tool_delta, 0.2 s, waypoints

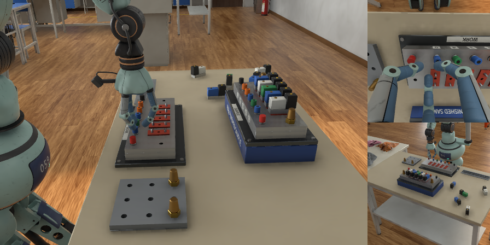R -129 383 786, 0 100 0, 47 0 88, 22, tips 0 -20 146, 17 10 146, -16 9 146. Base. Camera 1294, -1 44 90, 100 2 0

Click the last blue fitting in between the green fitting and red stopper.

R456473494501500488504t500499500i502501500m498501500
